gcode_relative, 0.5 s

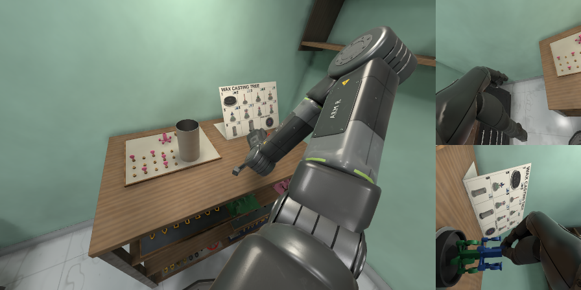R 261 -584 139, -12 -83 -55, 87 -36 35, 0, tips 13 40 124, 20 47 124, 6 45 63, -10 43 56, -22 42 51. L 367 51 510, 0 1 -100, -100 0 0, 96, tips 15 12 123, 21 -106 124, 4 -106 125, -13 -107 122, -28 -104 102. Head -49 37. Camera 95 -67 530, 48 -60 -64, -75 -66 6

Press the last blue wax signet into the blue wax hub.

T1 G91 G1 X-0.5 Y0.1 Z-4.4 A0.1 B-0.1 C0.3 S0.5
T2 G91 G1 X0.2 Y-0.3 Z0.0
